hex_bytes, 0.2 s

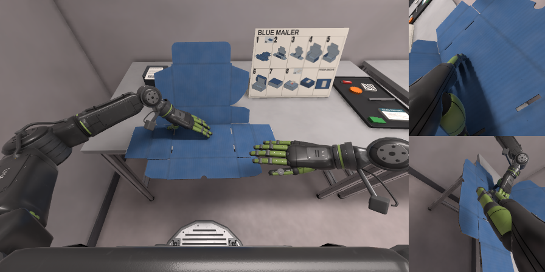R 238 429 205, -18 96 21, -95 -22 22, 29, tips 55 104 74, 27 144 97, 4 153 102, -18 145 97, -39 121 88. L -82 499 386, -4 100 3, -100 -4 2, 96, tips -17 25 107, 26 -143 96, 7 -154 101, -18 -145 96, -39 -125 84. Base. Head 0 52. Camera 1312, 0 79 62, 100 0 0

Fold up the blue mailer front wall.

8898247CC7C38F1885B05800800800800800800800800800800800800800800800800800800800800800000800800800800800800800800800800800800800800800800800800800800
